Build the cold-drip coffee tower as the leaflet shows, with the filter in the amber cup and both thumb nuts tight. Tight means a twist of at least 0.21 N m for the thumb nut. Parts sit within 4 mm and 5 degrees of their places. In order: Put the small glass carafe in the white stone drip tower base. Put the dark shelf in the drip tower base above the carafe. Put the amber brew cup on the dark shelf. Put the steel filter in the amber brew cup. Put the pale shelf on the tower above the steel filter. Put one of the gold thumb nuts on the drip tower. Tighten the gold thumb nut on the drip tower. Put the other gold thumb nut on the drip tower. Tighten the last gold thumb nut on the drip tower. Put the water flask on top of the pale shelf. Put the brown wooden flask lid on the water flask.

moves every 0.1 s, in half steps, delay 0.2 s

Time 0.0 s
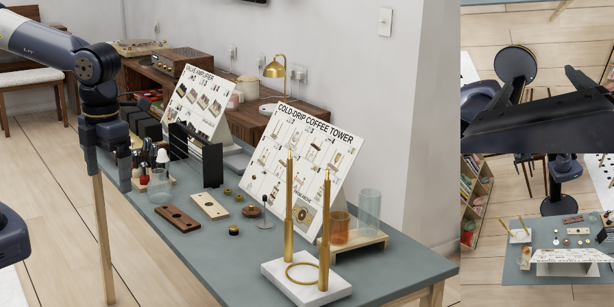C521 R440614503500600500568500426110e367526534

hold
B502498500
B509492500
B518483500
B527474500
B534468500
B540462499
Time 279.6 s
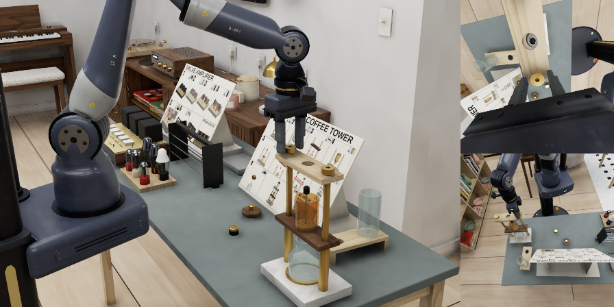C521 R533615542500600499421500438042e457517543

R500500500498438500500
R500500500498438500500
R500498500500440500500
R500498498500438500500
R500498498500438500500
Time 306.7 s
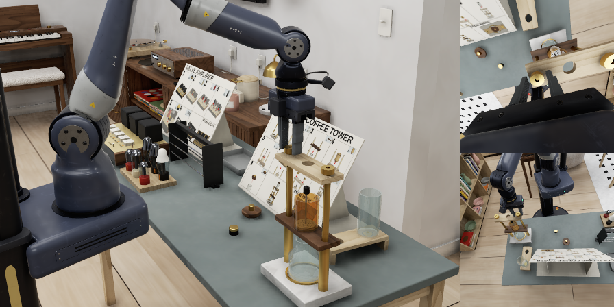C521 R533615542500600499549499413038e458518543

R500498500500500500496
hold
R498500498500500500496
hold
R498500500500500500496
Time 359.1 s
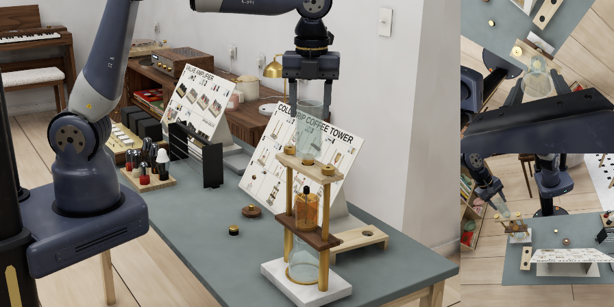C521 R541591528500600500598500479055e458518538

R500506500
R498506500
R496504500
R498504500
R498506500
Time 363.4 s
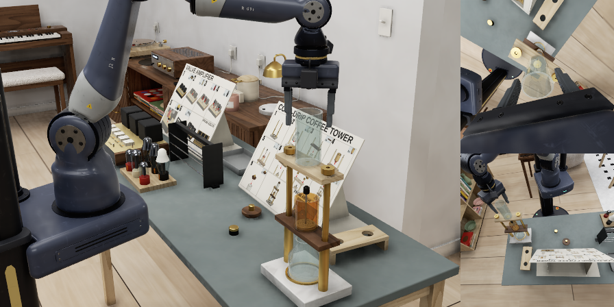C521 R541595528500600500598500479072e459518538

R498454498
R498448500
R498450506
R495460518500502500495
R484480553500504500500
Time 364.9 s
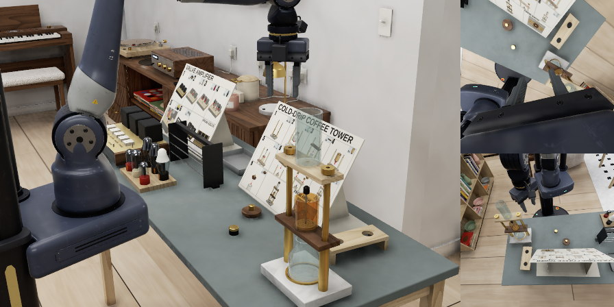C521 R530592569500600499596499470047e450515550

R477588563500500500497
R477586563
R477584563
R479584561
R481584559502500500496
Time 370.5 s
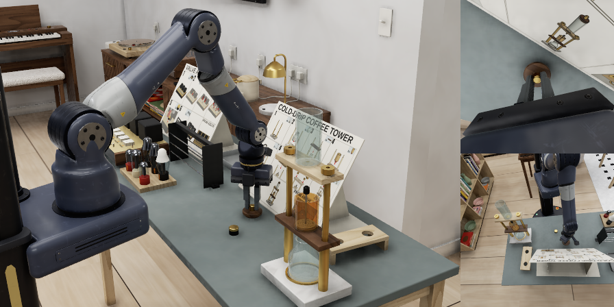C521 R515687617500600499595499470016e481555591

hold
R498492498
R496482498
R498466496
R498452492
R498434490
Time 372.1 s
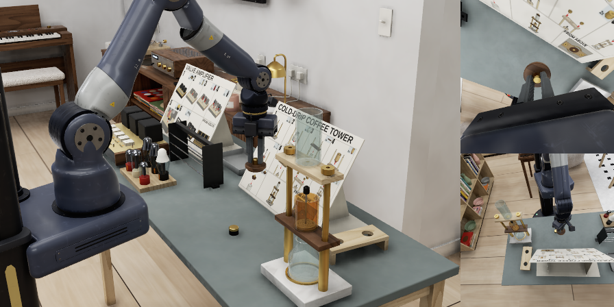C521 R517643603501600500595499468016e464526571

R511402445498504500500
R516400447500504500500
R522400449
R522404449500502500500
R519404443498504500500
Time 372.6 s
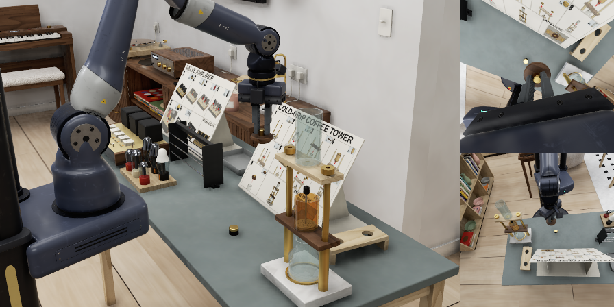C521 R521618589500600500594500465016e453517558

R519412441498504500500
R519418439
R519428437500502500500
R519432433
R521446429
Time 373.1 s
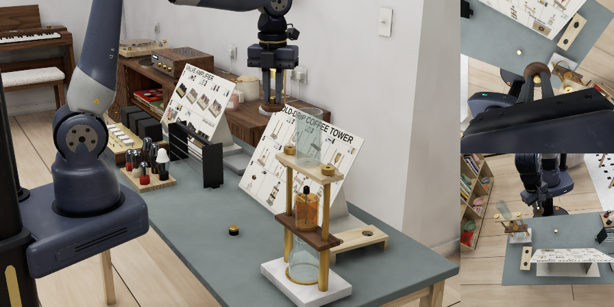C521 R526593574500600500593500463016e447514551

R522456423
R522466419
R522472417
R522474417
R522476419
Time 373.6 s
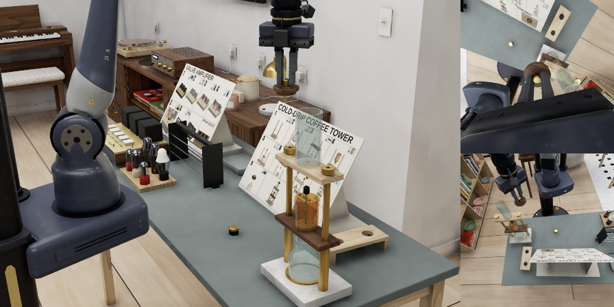C521 R532579554500600500593500462016e448514545

R519486431
R517498445
R514506459
R511512469
R509514476
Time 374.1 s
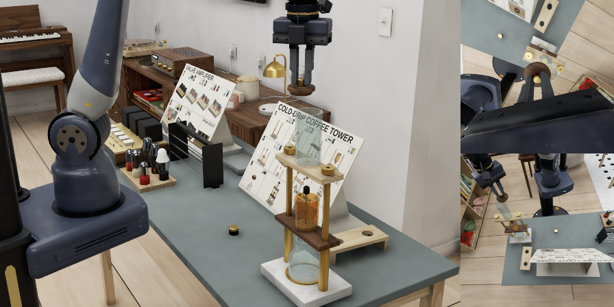C521 R538575534500600500593500462016e453516540

R507510480
R503506488500502500500
R502504494
hold
hold
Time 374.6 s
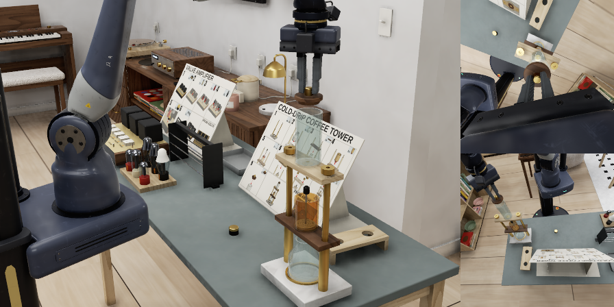C521 R540578528500600500592500462016e456517538

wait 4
R498500500
R498500502
hold
hold
hold
R498500500
R498504500
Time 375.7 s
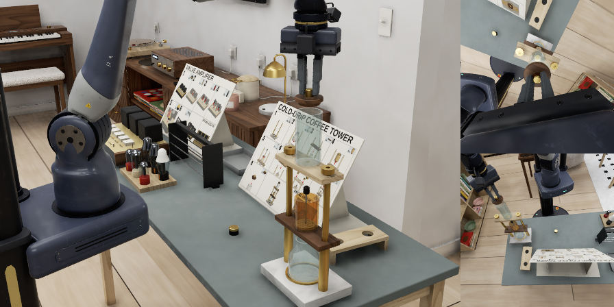C521 R540578528500600500592500461016e456517538

R498506500
R498506500
R500508500
R500510500
R500510500
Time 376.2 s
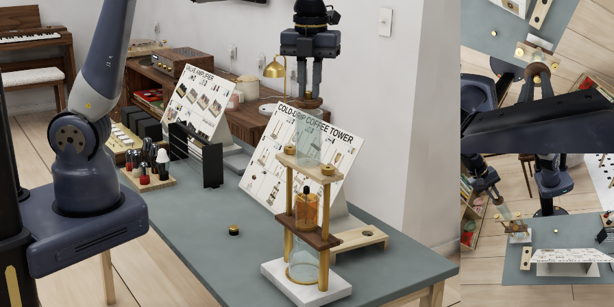C521 R540580528500600500592500461016e456517538

R498506500
R498504500
R498504500
R498504500
R498504500
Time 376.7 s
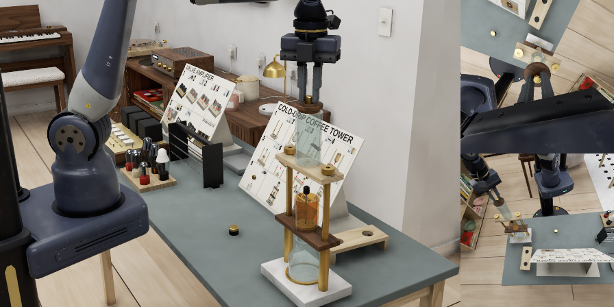C521 R541582528500600500592500461016e457517538

hold
R498502500
R498504500
R500504500
R500502500
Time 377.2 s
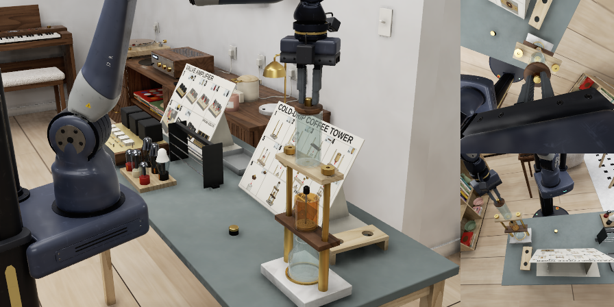C521 R540583528500600500592500461016e457517538

R498502500
hold
R498500500
hold
R498502502
hold
R498498500
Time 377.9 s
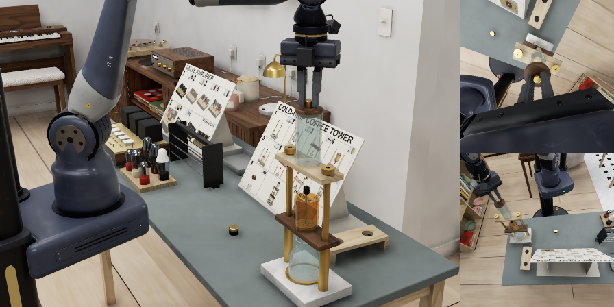C521 R540584528500600500592500461016e457517538

hold
hold
hold
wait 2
R500500500500500500518
hold
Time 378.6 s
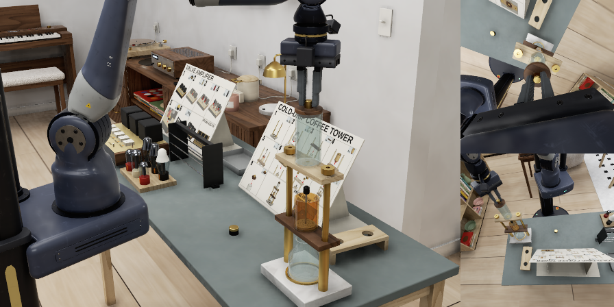C521 R540584528500600500592500461016e457517538

hold
hold
R498498500
hold
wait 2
R498496500500500500504
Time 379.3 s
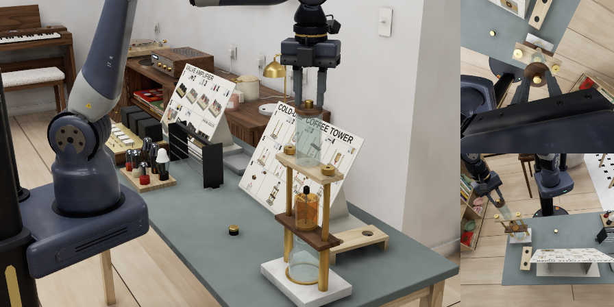C521 R541584528500600500592500461034e457518538

R500490500500500500506
R500482500
R500474500500500500508
R498460500
R494454500500500500510
R480462505
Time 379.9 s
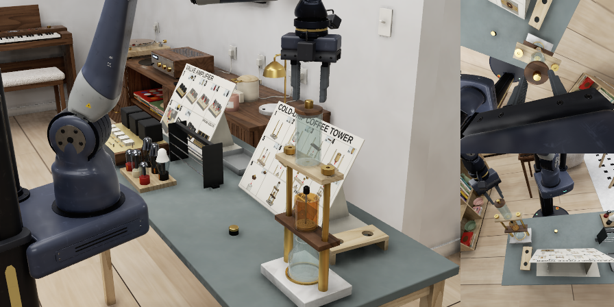C521 R541581528500600500592500461048e457517538

R463476512500500500512
R447486519
R437492523500500500512
R433494523
R433492521500500500512
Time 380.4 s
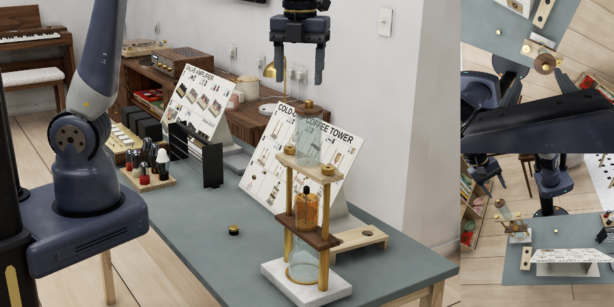C521 R534573530500600500592500461069e449514539

R435492519
R435492517500500500513
R433492517
R435492517500500502509
R445494517
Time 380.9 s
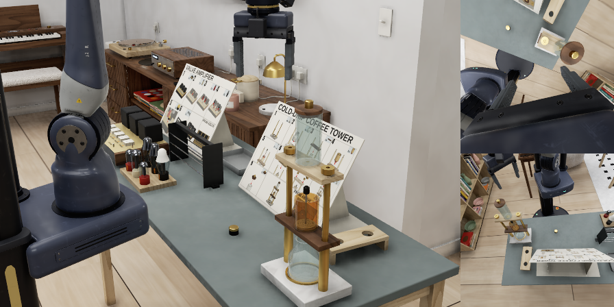C521 R516571536501600499592499461099e431510542

R457496514
R472498509
R486500505
R494500502
hold
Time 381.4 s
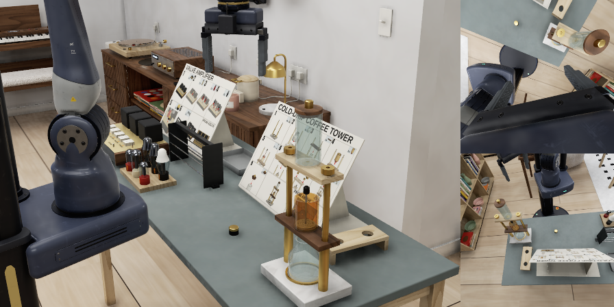C521 R503570540500600499592499461108e418509542

hold
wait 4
R502500500
hold
hold
hold
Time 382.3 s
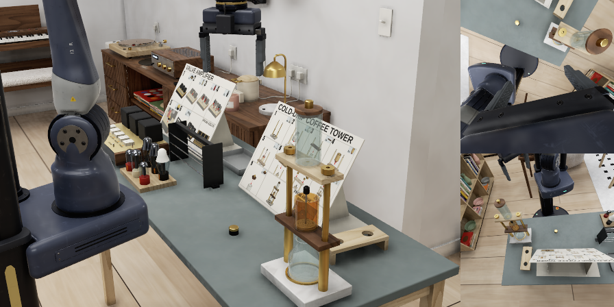C521 R502570540500600499592500461108e418509542

hold
hold
hold
hold
hold
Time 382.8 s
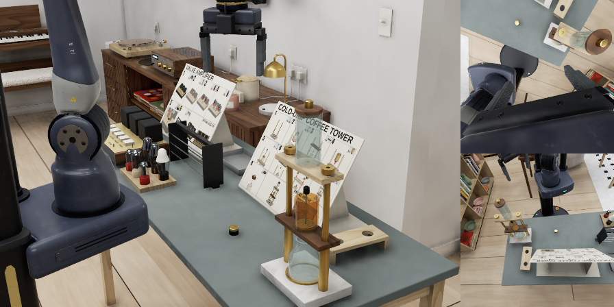C521 R502570540500600499592500461108e418509542

hold
hold
hold
hold
hold
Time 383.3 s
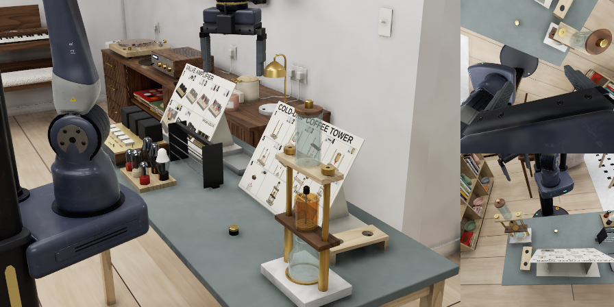C521 R502570540500600499592500461108e418509542

done
